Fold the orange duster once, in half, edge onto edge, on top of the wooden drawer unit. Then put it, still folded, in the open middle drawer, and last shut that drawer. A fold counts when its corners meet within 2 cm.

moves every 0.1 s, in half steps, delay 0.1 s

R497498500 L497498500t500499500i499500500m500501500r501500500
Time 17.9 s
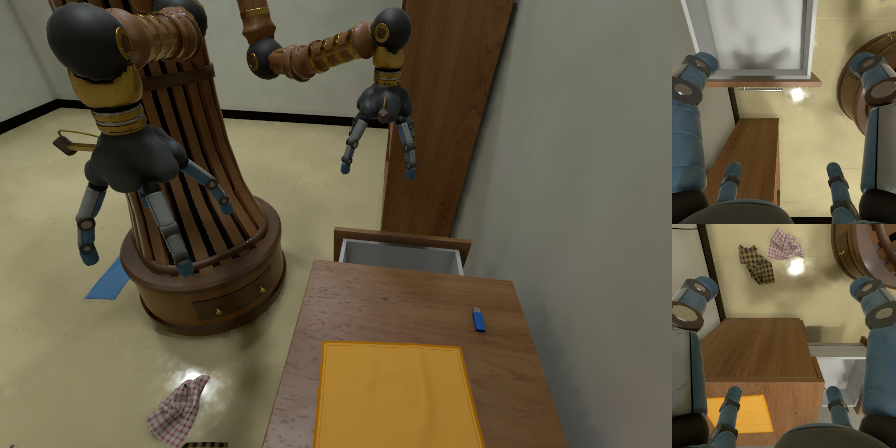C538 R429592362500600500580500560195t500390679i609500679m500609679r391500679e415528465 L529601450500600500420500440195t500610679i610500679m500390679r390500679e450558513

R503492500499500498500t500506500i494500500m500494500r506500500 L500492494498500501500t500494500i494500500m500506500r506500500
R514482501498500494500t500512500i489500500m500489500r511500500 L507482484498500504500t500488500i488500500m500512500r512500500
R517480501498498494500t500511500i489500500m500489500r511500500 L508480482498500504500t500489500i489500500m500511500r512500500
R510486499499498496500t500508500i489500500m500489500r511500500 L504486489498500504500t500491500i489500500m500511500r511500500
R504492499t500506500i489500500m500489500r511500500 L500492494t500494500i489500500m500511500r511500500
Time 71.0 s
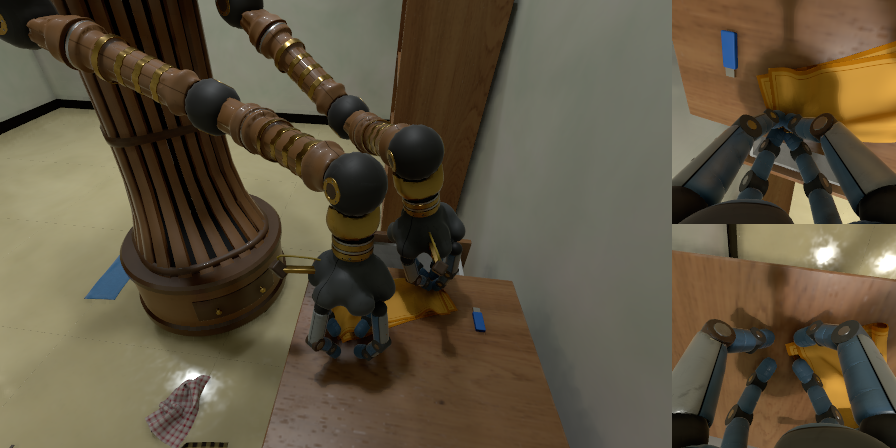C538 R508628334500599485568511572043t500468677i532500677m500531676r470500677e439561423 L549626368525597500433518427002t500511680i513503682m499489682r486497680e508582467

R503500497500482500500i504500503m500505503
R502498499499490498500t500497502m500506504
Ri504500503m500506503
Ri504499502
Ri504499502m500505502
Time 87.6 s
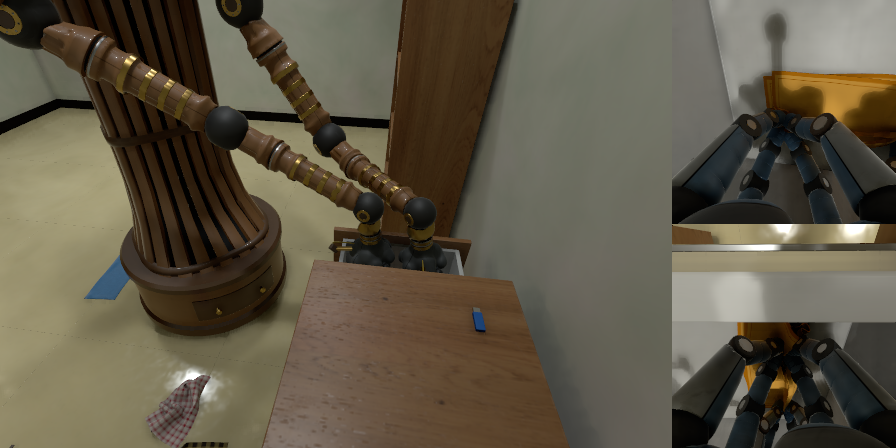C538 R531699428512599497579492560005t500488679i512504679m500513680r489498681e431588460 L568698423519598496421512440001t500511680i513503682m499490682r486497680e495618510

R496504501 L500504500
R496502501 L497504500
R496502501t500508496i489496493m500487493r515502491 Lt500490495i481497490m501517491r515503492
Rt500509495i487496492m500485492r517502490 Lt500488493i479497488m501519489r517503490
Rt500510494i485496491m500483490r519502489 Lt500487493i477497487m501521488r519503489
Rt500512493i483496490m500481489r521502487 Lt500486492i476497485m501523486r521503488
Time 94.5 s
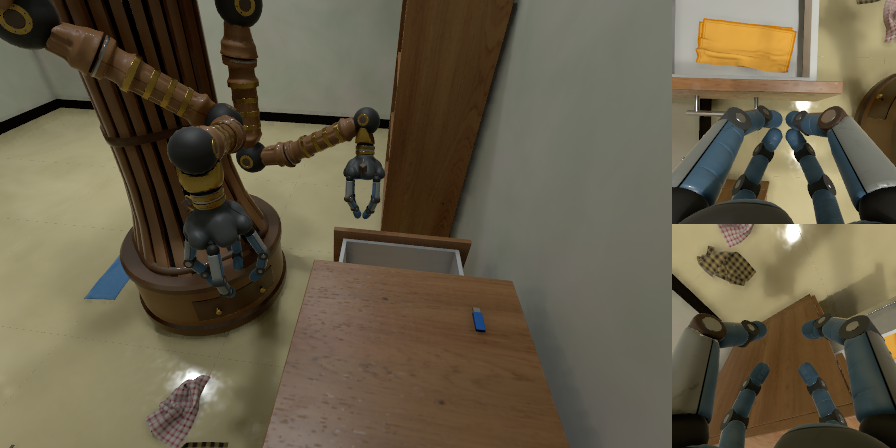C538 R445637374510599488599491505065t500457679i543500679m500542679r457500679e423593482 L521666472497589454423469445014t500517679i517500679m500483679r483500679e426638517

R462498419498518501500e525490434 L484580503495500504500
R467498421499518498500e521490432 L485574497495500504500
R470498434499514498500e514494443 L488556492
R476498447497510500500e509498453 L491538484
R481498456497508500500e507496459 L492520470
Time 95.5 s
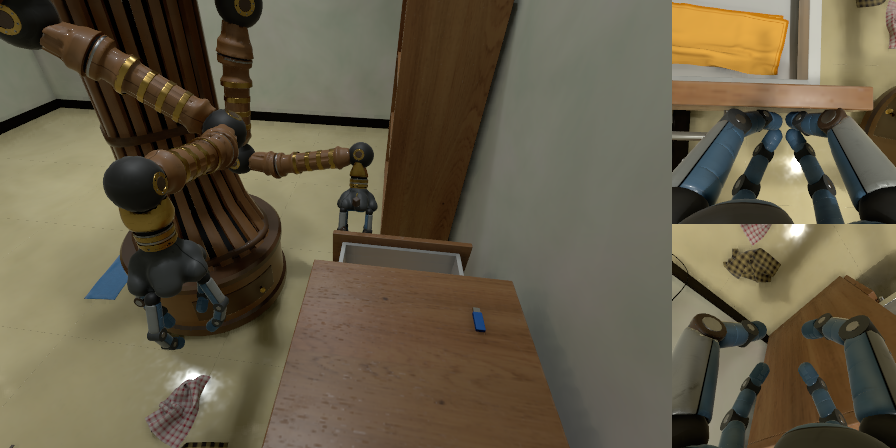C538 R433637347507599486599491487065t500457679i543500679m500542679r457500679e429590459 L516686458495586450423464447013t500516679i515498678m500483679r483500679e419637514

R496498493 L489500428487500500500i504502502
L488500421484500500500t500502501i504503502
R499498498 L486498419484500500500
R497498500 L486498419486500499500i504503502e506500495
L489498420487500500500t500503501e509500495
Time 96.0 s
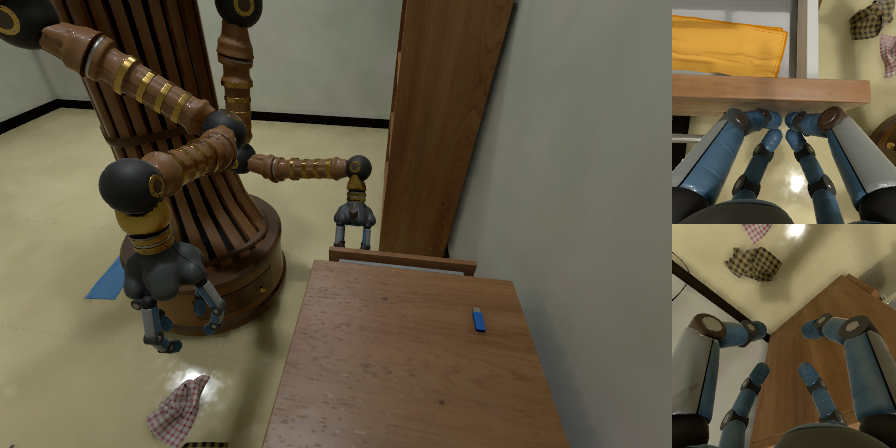C538 R433637346507599486599491487065t500457679i543500679m500542679r457500679e429590458 L513686437494580440424457451012t500515678i517499679m500483679r483500679e419637513

L489498420487500500500t500504502i504503502
L488496421486500499500
R499500498500502500500 L486498419486500499500
L486498419484500500500
R498498501500500500500 L488498421486500502500
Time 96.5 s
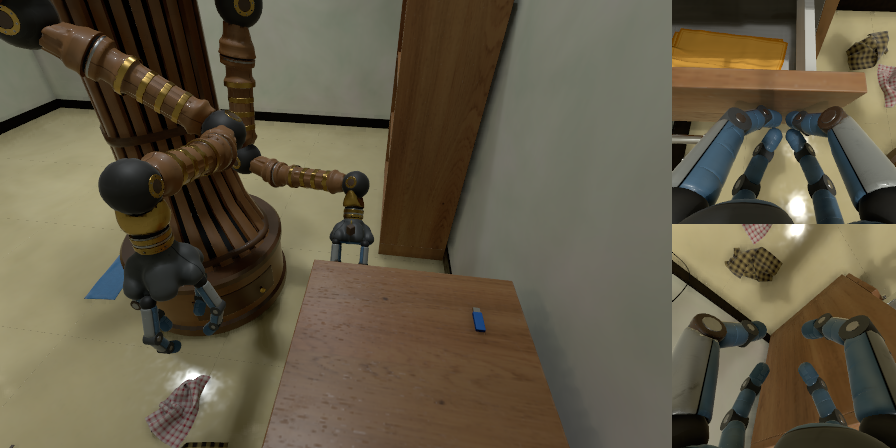C538 R433637346507599486599491486065t500457679i543500679m500542679r457500679e429590458 L511686418493573433424452456013t500517679i517500679m500483679r483500679e423637514

R498498501 L490498430487500500500t500503502i503502501
L492498438489500499500
L493498448490500498500t500503501
L493496458492500499500i501501500
L494498471493498501500
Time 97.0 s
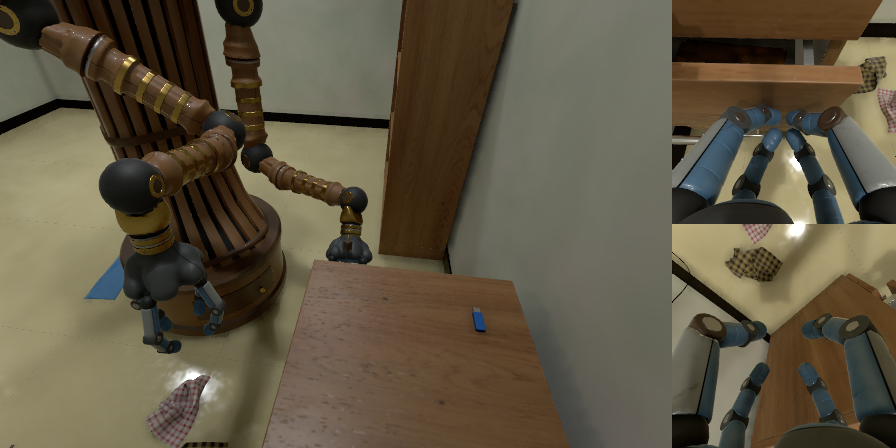C538 R433637346507599486599491487065t500457679i543500679m500542679r457500679e429590458 L508686400492567426424447461015t500518679i519501680m500483679r483500679e432638518

L496498480
L497498487497500500500i499499500
Lt500502501
Li498498499
hold
hold
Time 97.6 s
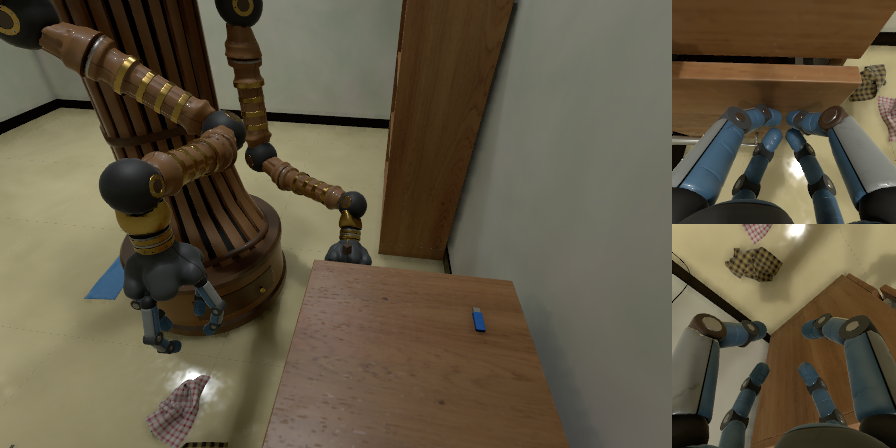C538 R433637346507599486599491487065t500457679i543500679m500542679r457500679e429590458 L508686396492565424425446462014t500518679i517500679m500483679r483500679e436638519

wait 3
R500500500
hold
hold
Lt500501501
L499498498
L498498494
L497498490
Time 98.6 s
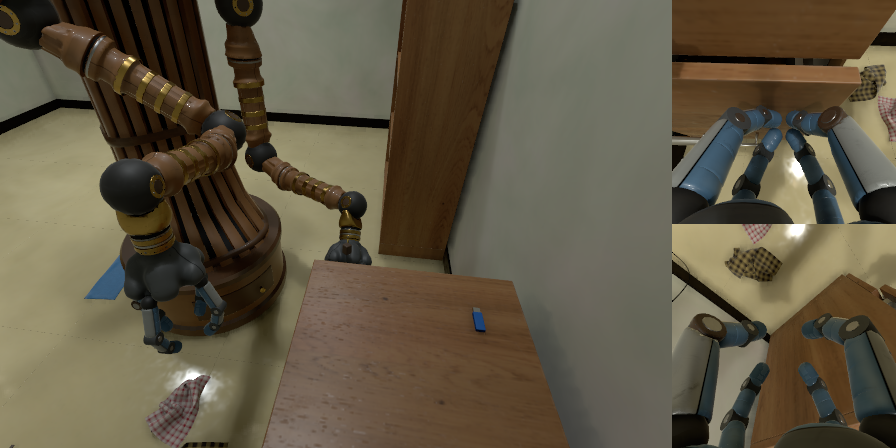C538 R433637346507599486599491487065t500457679i543500679m500542679r457500679e429590458 L507686396492565424425446462013t500516679i517500679m500483679r483500679e436638519

L497498487
L498498488
L498498488t500503501
L498500491
L498500491t500499499
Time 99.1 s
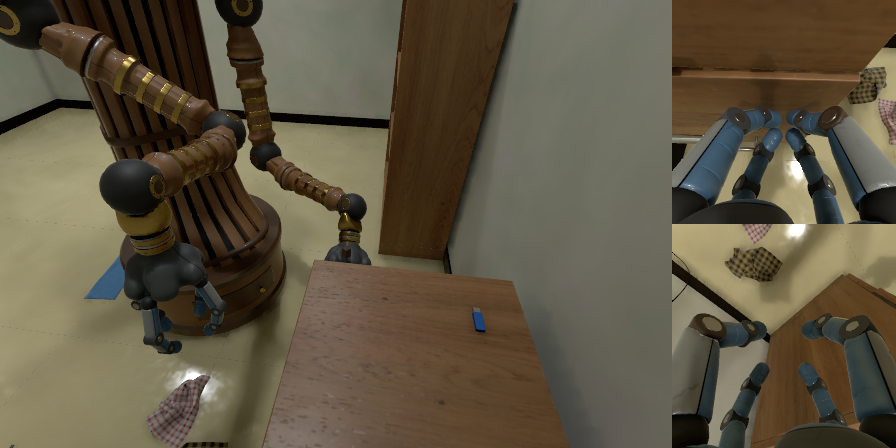C538 R433637346507599486599491486065t500457679i543500679m500542679r457500679e429590458 L507686393492565424425446462016t500519680i517500679m500483679r483500679e440638521

L497498490
L497498490
L498498491
L499496490
L498496488t500501501
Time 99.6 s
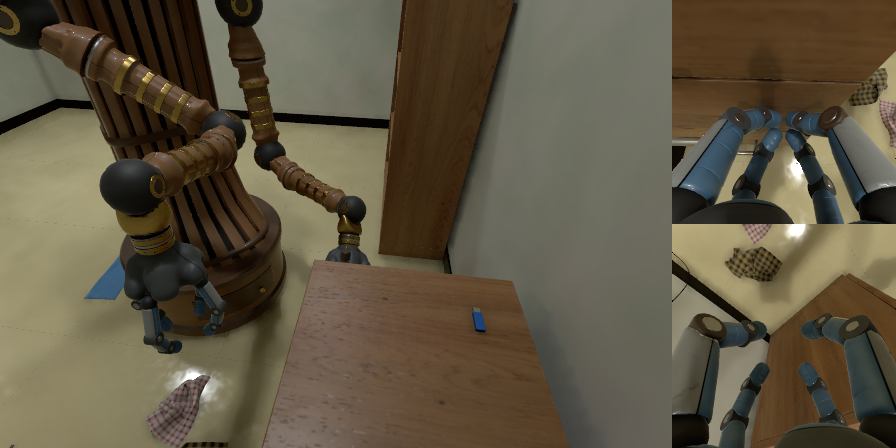C538 R433637346507599486599491487065t500457679i543500679m500542679r457500679e429590458 L507686390492565424425446462012t500516678i517500679m500483679r483500679e443638522

L497498487t500503502
L495498485t500505503i502501501
L498498501t500507504i503502502
L498500504t500509505i505503503
R498498501 Lt500509504
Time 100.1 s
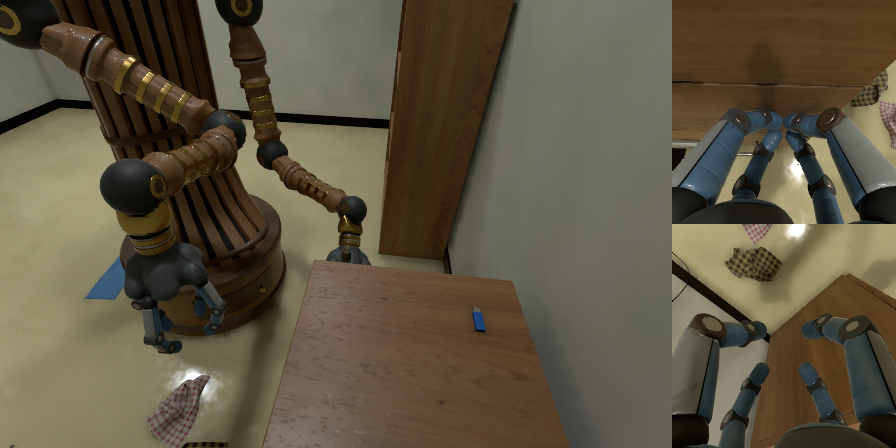C538 R433637346507599486599491486065t500457679i543500679m500542679r457500679e429590458 L507686390492565424425446462011t500514677i516500678m500483679r483500679e445638522

Lt500508504i503501502
L495498497t500509504
Li503500502
R497500500 L493498498t500512504i507500501m500496500r496500500
L495494510t500520504i514500501m500491500r491500500
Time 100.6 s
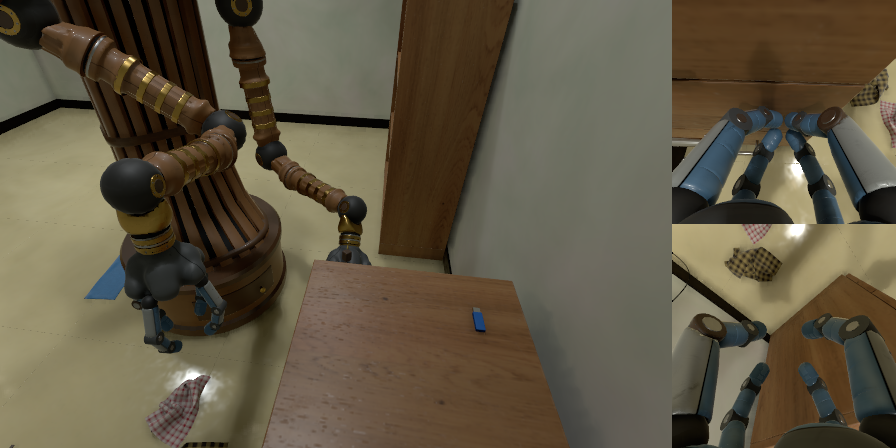C538 R433637346507599486599491487065t500457679i543500679m500542679r457500679e429590458 L507686390492565424425446462013t500516678i517500679m500483679r483500679e444638522

L497488524t500525503i519500500m500488500r488500500
L497478539t500522502i511500500
L494470552t500513501i503500500
L484456561t500495499i498500500
R500498500 L472448563t500489498
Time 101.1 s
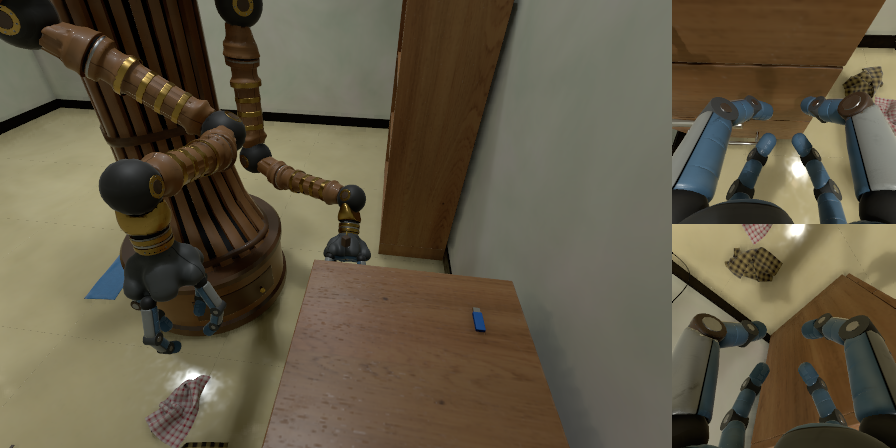C538 R433637346507599486599491486065t500457679i543500679m500542679r457500679e429590458 L507681400492564424425446462052t500543681i532500679m500471679r471500679e431638518

L470450557t500489498m500499500
L472456545
L479466531
L484476521t500499500
L492488512
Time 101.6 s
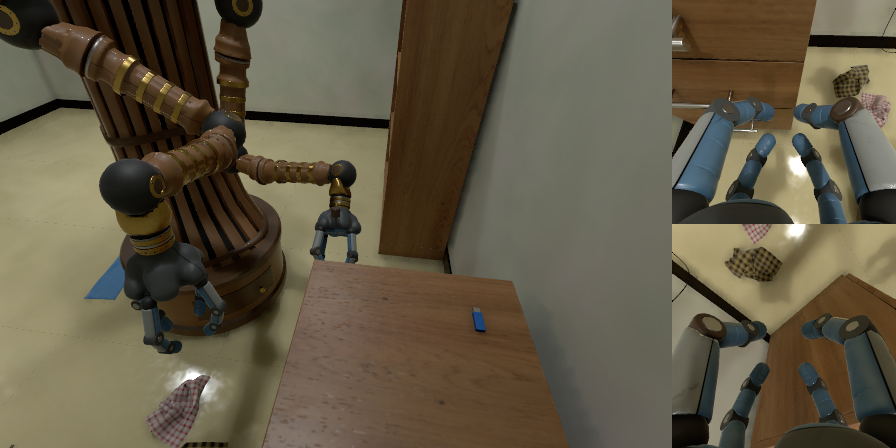C538 R433637346507599486599491487065t500457679i543500679m500542679r457500679e429590458 L500669413492564424425446462040t500530679i530500679m500470679r471500679e412635511

hold
hold
hold
hold
L498498501
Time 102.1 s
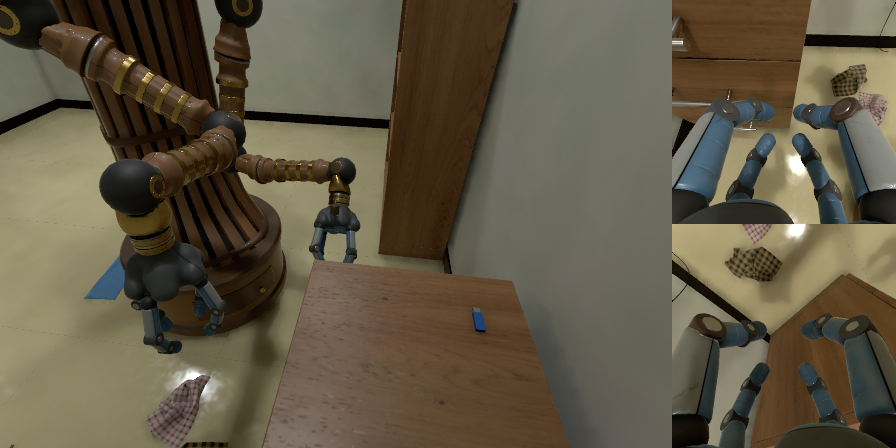C538 R433637346507599486599491487065t500457679i543500679m500542679r457500679e429590458 L500669413492565424425446462040t500530679i530500679m500470679r471500679e412635511

hold
hold
hold
hold
hold
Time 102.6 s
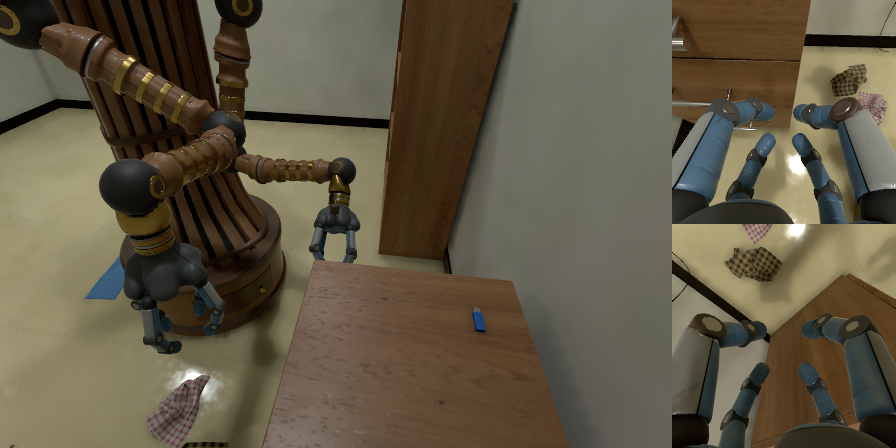C538 R433637346507599486599491486065t500457679i543500679m500542679r457500679e429590458 L500669413492565424425446462040t500530679i530500679m500470679r471500679e412635511

done
